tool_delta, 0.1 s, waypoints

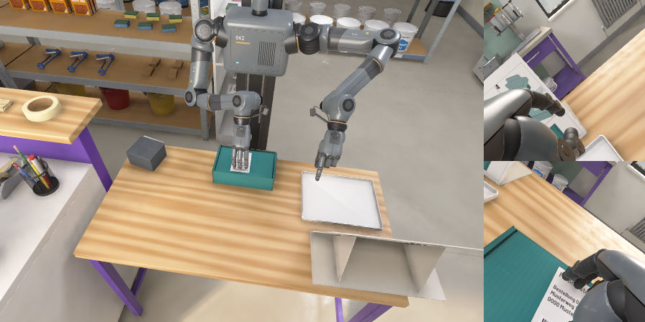R 43 849 825, 7 99 10, -14 11 -98, 96, tips 17 -13 122, 29 105 124, 6 108 125, -18 107 121. L 311 761 689, -3 100 -9, 23 9 97, 3, tips 35 -56 109, 29 -110 121, 6 -41 64, -13 -37 59. Base. Camera 1752, 3 73 68, 100 -3 0

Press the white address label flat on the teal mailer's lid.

R501494494501500500500t500501500i500500500m500500500r500499500 L500501499500500500499t500500500i500500501m500500501r500501501 B500500500
